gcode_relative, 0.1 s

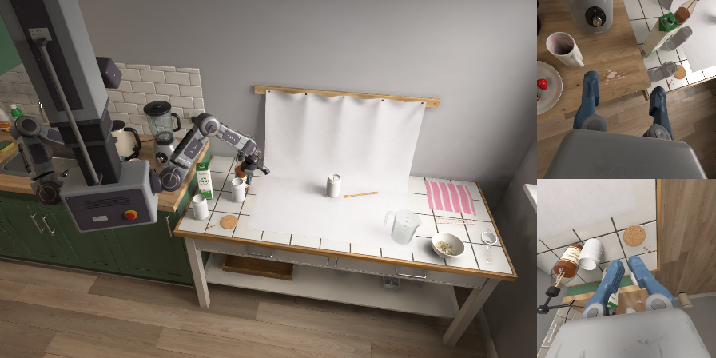R 207 -554 1099, 5 13 -99, -94 34 0, 7. L 356 13 1183, 50 -55 -67, -74 -67 0, 72. Base. Camera -1126 -412 2236, 75 -14 -64, -18 -98 0

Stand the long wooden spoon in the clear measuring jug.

T1 G91 G1 X0.0 Y0.0 Z0.0 A0.0 B0.0 C0.0 S8.5
M100 (base) -11.4 -31.1 1.2
